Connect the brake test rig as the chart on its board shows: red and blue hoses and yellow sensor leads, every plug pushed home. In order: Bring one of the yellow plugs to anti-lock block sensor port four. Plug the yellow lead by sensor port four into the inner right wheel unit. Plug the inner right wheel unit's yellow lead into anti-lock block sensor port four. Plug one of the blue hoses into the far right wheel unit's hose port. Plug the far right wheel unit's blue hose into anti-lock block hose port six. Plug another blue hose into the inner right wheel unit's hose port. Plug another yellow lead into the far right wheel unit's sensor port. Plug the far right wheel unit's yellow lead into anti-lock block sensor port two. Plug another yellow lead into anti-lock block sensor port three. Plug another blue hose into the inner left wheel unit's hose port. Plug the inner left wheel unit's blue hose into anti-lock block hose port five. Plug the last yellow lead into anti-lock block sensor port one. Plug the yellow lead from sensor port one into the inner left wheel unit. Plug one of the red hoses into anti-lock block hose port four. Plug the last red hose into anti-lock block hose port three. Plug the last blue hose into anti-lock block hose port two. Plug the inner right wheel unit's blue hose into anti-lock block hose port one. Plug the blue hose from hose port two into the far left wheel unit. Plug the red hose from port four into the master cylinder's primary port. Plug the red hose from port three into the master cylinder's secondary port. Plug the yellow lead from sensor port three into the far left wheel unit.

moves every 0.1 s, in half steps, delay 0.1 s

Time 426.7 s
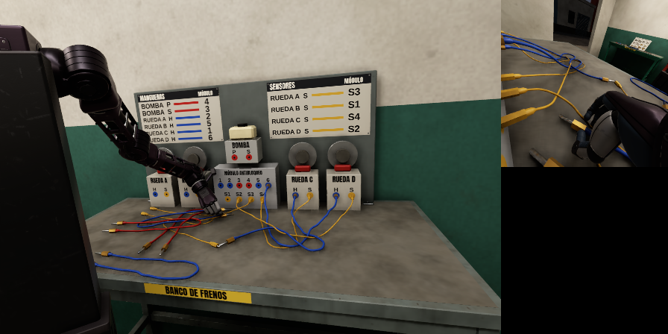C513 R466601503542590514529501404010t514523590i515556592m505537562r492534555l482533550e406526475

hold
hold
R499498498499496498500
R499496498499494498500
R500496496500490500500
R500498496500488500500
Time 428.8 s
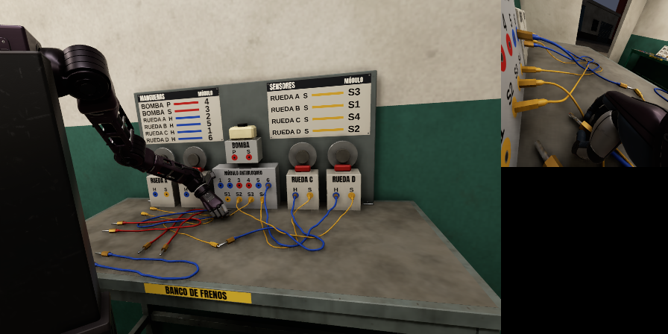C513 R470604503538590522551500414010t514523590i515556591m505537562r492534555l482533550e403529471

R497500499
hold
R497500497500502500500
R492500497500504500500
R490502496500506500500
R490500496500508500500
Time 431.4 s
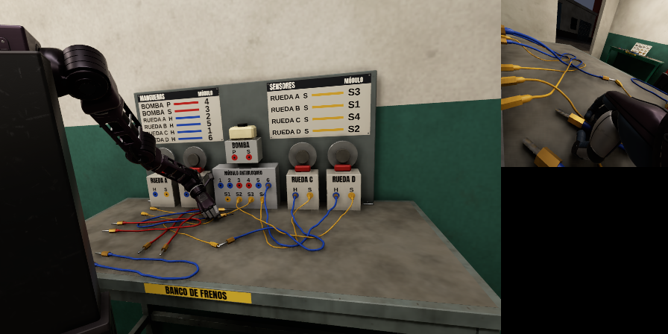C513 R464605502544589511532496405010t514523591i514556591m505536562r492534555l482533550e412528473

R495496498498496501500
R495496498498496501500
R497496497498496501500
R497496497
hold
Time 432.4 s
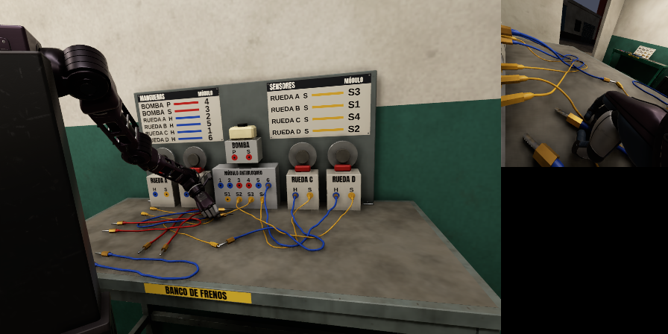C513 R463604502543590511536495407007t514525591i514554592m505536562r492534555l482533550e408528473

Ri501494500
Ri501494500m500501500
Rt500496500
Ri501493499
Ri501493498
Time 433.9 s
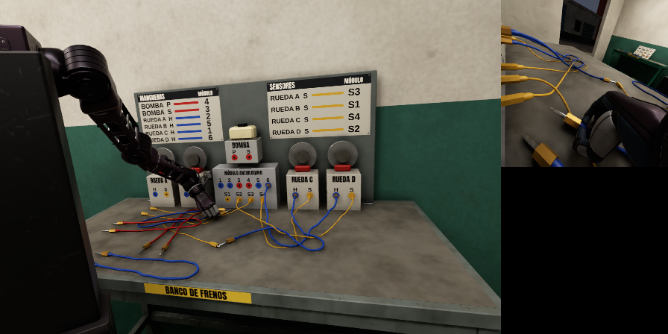C513 R463604502543590511536495407001t515527590i516544593m505537559r492534553l483533548e408528473

R498502496i503485489m500500497r500500498l500500498
R498502496r500500498l500500498
Rm500500498r500500498
R498500496m500500498r500500498l500500498
Rm500500498r500501498
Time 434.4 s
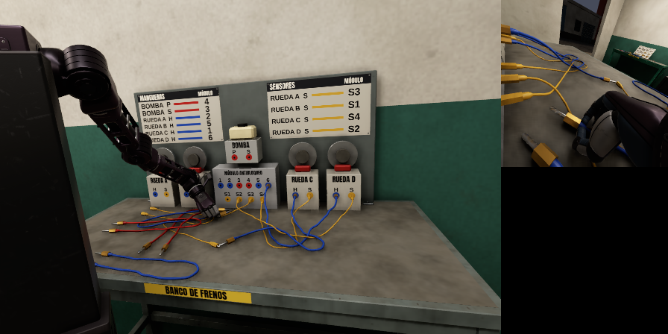C513 R463604502543590511536495407001t516527590i516544593m505537555r492533550l483533545e409529472

Rm500501498l500501499
hold
hold
Rt500513494r499501499l500501499
hold
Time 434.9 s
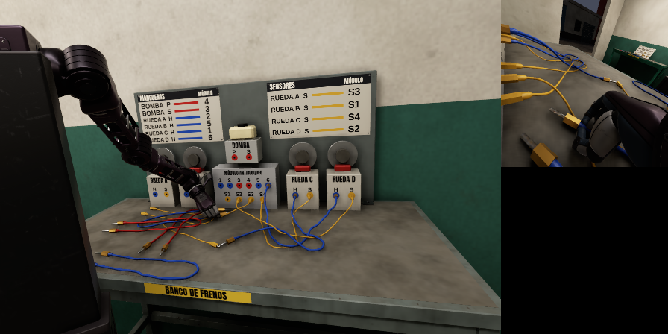C513 R463604502543590511536495407001t516527590i516543592m505538553r492534548l482534544e408529472

hold
R498494496
R498488494
R497482493
R496478491
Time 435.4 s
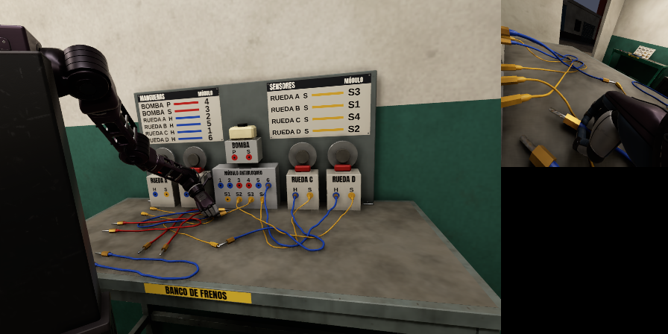C513 R463603501542590511536495407001t515527590i516543592m505538553r491535547l482535543e406529472

R495478489503496501500
R495480489505490502500
R495482489508486503500
R494484490508486503500
R491484493508486503500e456486498
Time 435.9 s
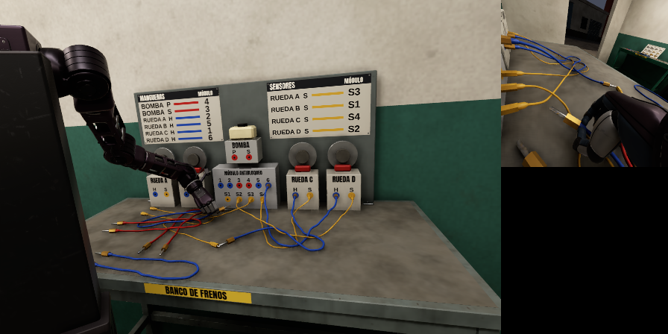C513 R462599499539590518542499409001t515527590i516543592m505538553r491535547l482535543e395527472

R489486494507484501500e460482501
R487488494507484501500e462480502
R485490495507486501500e468482500
R485494495507488501500e476484503
R490496496505490502500e484486502
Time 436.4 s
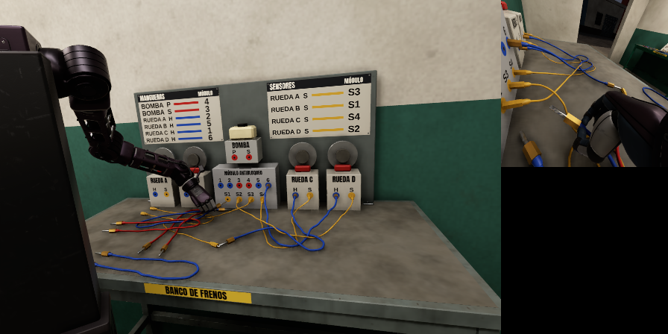C513 R459596499534590528554506416001t515527590i516543592m505538553r491535547l482535543e385523472

Re493492503
hold
hold
hold
R489496500501496502500
R480492499504490505500e485476510
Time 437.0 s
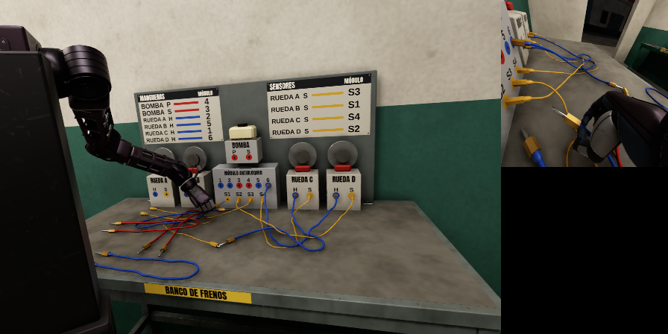C513 R459596499533589531556508418001t515527590i516543592m505538553r491535547l482535543e383521472

R470490501506484510500e478456520
R465488503507480512500e482444529
R464488506508476514500e490434534
R466488507508476514500e504426542
R466490507508476514500e522420545
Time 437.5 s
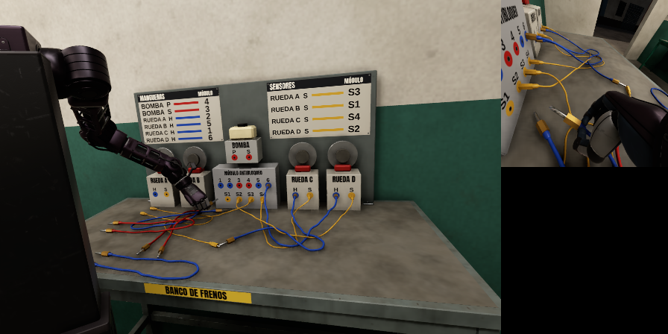C513 R451594500520590539566517427001t515527590i516543592m505538553r491535547l482535543e379510477

R465490505508478514500e535420544
R465492503508478514500e522444528
R466494501506478515500e484488498
R465494503508476514500e461518477
R462494507508476514500e462522475
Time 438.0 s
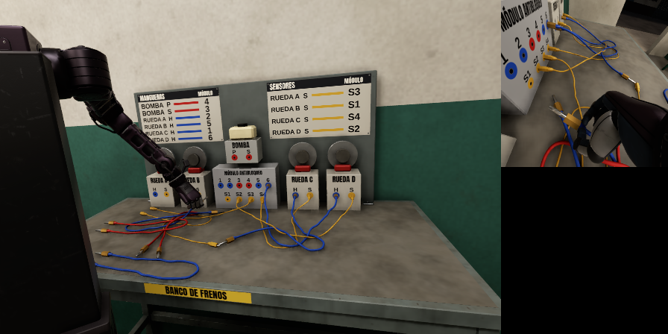C513 R443592502500588547576531443001t515527590i516543592m505538553r491535547l482535543e382496484

R465496510509476516500e475516482
R466498512509476516500e487510490
R464500512508478519500e496500500
R458502513506480519500e504490505
R457502515506480519500e511484511
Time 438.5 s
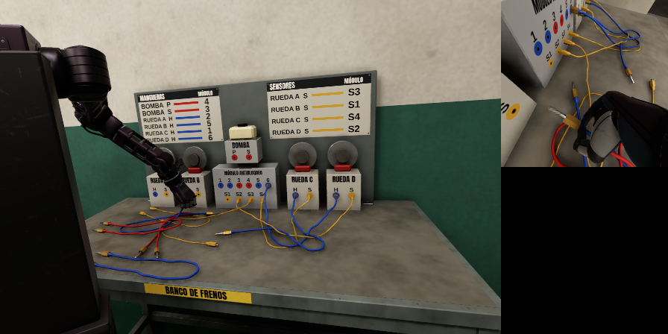C513 R433591505478583551581545461001t514527590i516543592m505538553r491535547l482535543e375499480

R456500520506480519500e519482514
R461502520506480519500e525484518
R468502522506480521500e526492515
R477504522506478521500e523508508
R487502522506480519500
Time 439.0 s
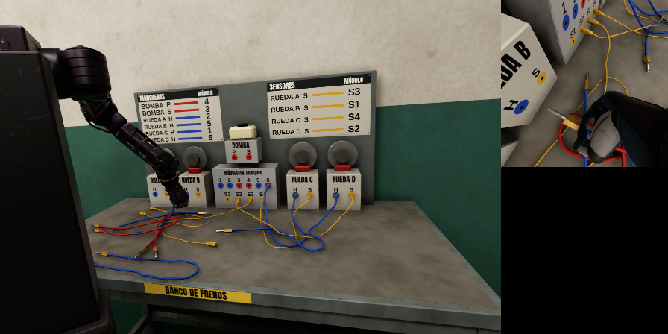C513 R423592510456575549577560478001t514527591i516543592m505538553r491535547l482535543e380496484

R496502521503486512500
R502500521
R503498514
hold
hold
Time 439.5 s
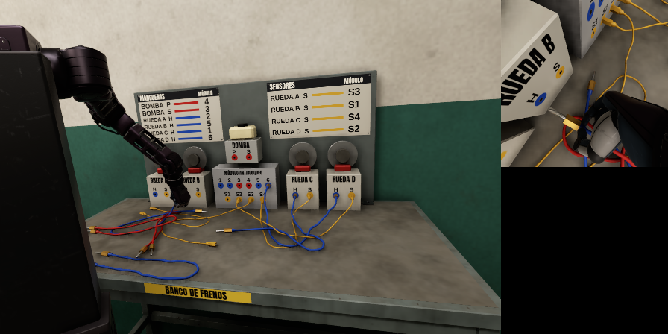C513 R422593516445570546573567487001t514527591i516543592m505538553r491535547l482535543e384497485

hold
hold
hold
hold
R500498500
R501498502498502501500
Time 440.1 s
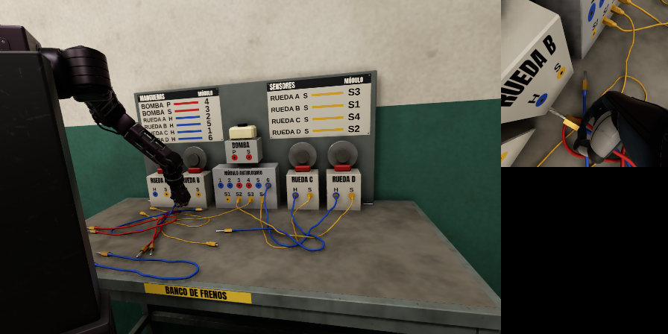C513 R422593516445570546573567487001t514527591i516543592m505538553r491535547l482535543e384497485

R502498504494504502500
R502498506493504503500
R503496507493504503500
R503496507492504501500
R502496506494504500500
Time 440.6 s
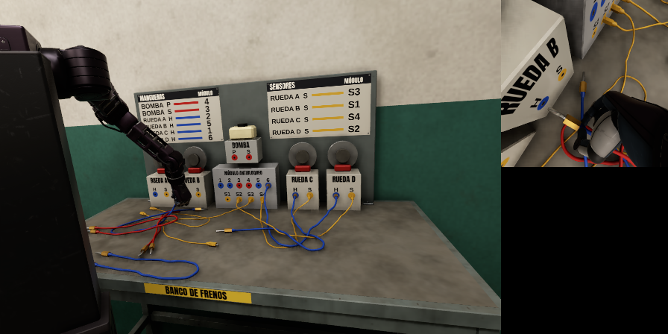C513 R422592517444570544572568482001t514527591i516543592m505538553r491535547l482535543e387496487

R502496504496502500500
R500498500498502501500
hold
hold
hold
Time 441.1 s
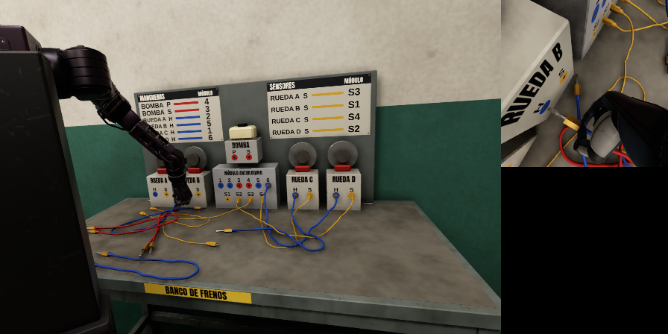C513 R423592519445572543571567478001t514527591i516543592m505538553r491535547l482535543e389494487

R499498498
R500496500498498501500
R501496502496498500500
R501496502
R501498502
hold
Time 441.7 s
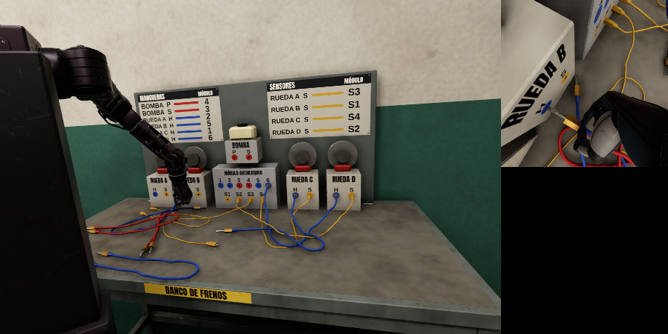C513 R423592519445573541571567477001t514527591i516543592m505538553r491535547l482535543e389494488

R500498500
R500498500
R501498502
R501498502
hold
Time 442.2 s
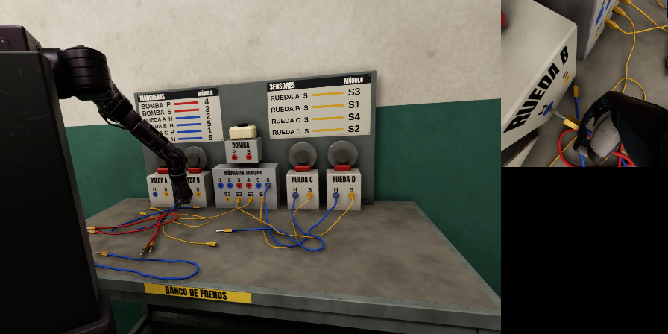C513 R423592520445573541571567477001t514527591i516543592m505538553r491535547l482535543e390494488

R499498503
R500498504
hold
R499498498
hold
